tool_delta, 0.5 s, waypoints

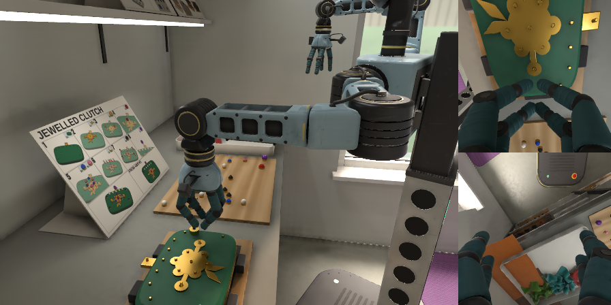R 362 149 1307, 0 100 0, -62 0 -78, 112, tips 19 -66 131, 19 66 131, -19 66 131, -19 -66 131. L -55 375 576, 1 100 3, -96 1 29, 4, tips 18 10 129, 19 -10 129, -19 -5 131, -19 7 131. Base. Camera 476, 0 36 93, 100 0 0

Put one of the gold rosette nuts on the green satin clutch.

R500499500 L507503515499501488496t500494502i500504502m500501500r500497500 B500500500
